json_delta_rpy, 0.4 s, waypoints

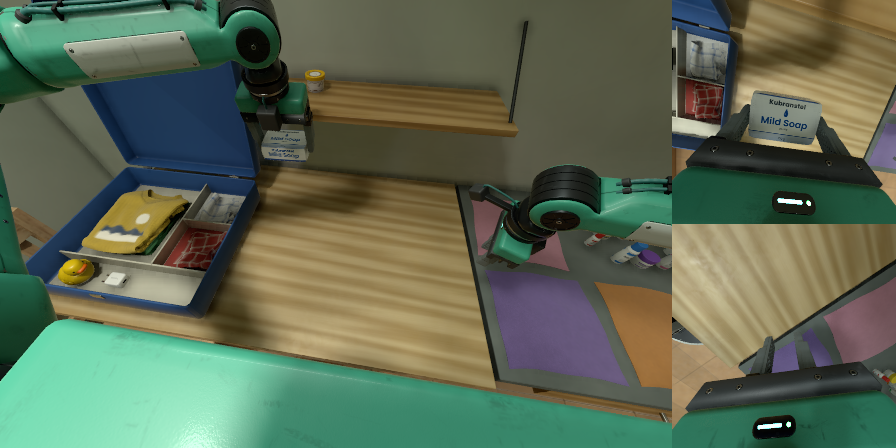R 455 -265 191, 18 0 -98, 91 -38 16, 30. L 553 178 351, 23 0 -97, 4 -100 1, 91. Base. Head 9 52. Camera 130 11 647, 61 9 -79, 15 -99 0

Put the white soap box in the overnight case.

{"right": {"position": {"x": -0.3, "y": 0.4, "z": 0.1}}, "left": {"position": {"x": -79.4, "y": 131.7, "z": -61.3}, "rotation": {"roll": 0.0, "pitch": 0.8, "yaw": -0.8}, "grip": 0.78}, "head": {"pan": -0.2, "tilt": 0.0}}
